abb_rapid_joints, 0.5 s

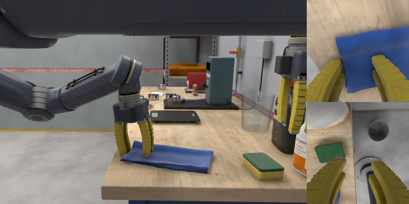R joints 89 66 -85 97 -128 115 -124, 560 -480 1059, 0 0 -100, -89 -46 0, 45. L joints 55 5 -65 99 105 -134 -32, 510 -89 911, 4 -12 -99, 34 -93 12, 52. Camera -9 -529 1217, 79 58 -22, 59 -81 0
T_ROB_R: MoveAbsJ [89.0,66.1,-85.2,97.4,-128.0,114.8,-124.0], vmax, fine, tool0;
T_ROB_R: g_MoveTo 45.4;
T_ROB_L: MoveAbsJ [54.8,5.5,-64.6,99.4,105.0,-134.5,-31.6], vmax, fine, tool0;
T_ROB_L: g_MoveTo 51.8;

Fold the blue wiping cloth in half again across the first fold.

T_ROB_R: MoveAbsJ [89.0,66.1,-85.2,97.4,-128.0,114.8,-123.9], vmax, fine, tool0;
T_ROB_R: g_MoveTo 44.0;
T_ROB_L: MoveAbsJ [51.1,3.8,-61.3,98.8,99.2,-133.1,-35.8], vmax, fine, tool0;
T_ROB_L: g_MoveTo 11.1;
